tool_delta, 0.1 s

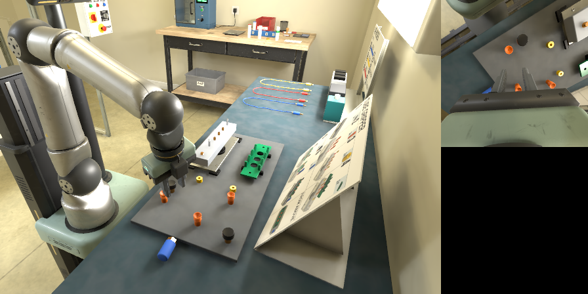R -102 437 502, 0 98 20, 72 -14 68, 34. Camera 529, 1 54 84, 100 -2 0

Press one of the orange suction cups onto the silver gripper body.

R506499500495501517500
